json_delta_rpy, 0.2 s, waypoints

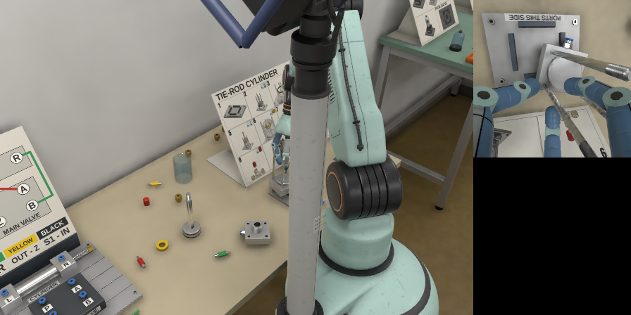R 357 -144 86, -20 25 -95, 39 91 16, 31, tips 0 -23 146, 20 12 147, -20 12 146. Base. Camera -405 609 916, 64 -47 -61, -60 -80 0

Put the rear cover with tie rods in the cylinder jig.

{"arm": {"position": {"x": 1.6, "y": -1.2, "z": 0.0}, "rotation": {"roll": 0.0, "pitch": 0.0, "yaw": -0.5}, "grip": 0.18, "thumb": {"thumb_x": 0.0, "thumb_y": 4.0, "thumb_z": 0.0}, "index": {"index_x": -4.0, "index_y": -2.0, "index_z": 0.0}, "middle": {"middle_x": 3.0, "middle_y": -3.0, "middle_z": 0.0}}}
